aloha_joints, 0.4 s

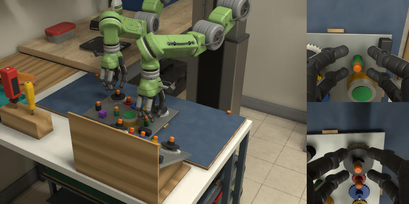R joints -14 7 32 74 118 150 -54, 518 -88 81, 0 0 -100, -99 -11 0, 26, tips 18 -21 146, 18 21 147, -18 21 146, -18 -21 146. L joints -5 14 39 52 132 132 -36, 583 151 74, 0 0 -100, 99 11 0, 26, tips 19 21 147, 18 -21 147, -18 -21 146, -18 22 146. Torso joints 793. Base. Camera 1470 883 793, -67 -54 -50, -63 78 -1
[-0.094, 0.251, 0.675, 0.901, 2.296, 2.301, -0.634, 0.20, 0.019, 0.021, 0.147, 0.018, -0.021, 0.147, -0.018, -0.021, 0.146, -0.018, 0.022, 0.146, -0.248, 0.119, 0.565, 1.299, 2.062, 2.614, -0.941, 0.21, 0.018, -0.021, 0.146, 0.018, 0.021, 0.147, -0.018, 0.021, 0.146, -0.018, -0.021, 0.146, 0.793, 0.000, 0.000, 0.000]

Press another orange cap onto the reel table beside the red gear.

[-0.095, 0.253, 0.680, 0.897, 2.291, 2.309, -0.638, 0.20, 0.019, 0.020, 0.146, 0.018, -0.021, 0.146, -0.018, -0.021, 0.146, -0.018, 0.022, 0.146, -0.246, 0.115, 0.574, 1.296, 2.054, 2.624, -0.951, 0.16, 0.018, -0.016, 0.146, 0.018, 0.016, 0.147, -0.018, 0.016, 0.146, -0.018, -0.016, 0.146, 0.793, 0.000, 0.000, 0.000]
